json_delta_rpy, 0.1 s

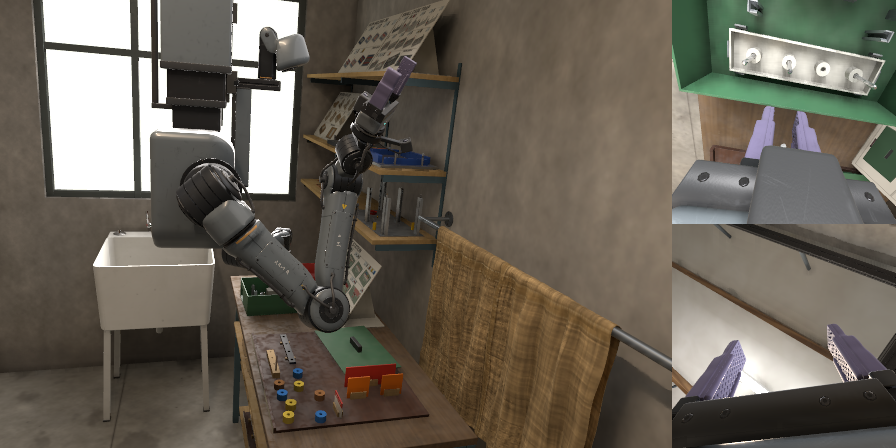R 394 -307 963, 26 -46 85, 53 80 27, 94. L 289 662 129, 0 0 -100, 99 12 0, 24. Base. Camera 84 -1279 914, 20 95 -25, 98 -19 8

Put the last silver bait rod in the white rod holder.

{"left": {"position": {"x": 2.0, "y": -23.5, "z": 1.2}}}
